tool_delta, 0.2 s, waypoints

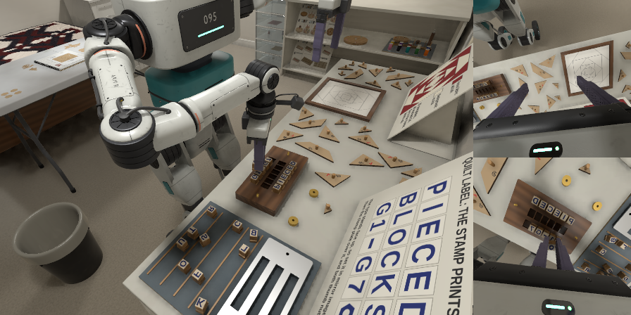R 44 521 547, 0 100 0, -21 0 -98, 18. L 286 350 904, 0 100 0, 63 0 77, 128. Base. Camera 1387, -3 67 74, 100 4 0

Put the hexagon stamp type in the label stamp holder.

R503485500500500486492 L500500500 B500500500
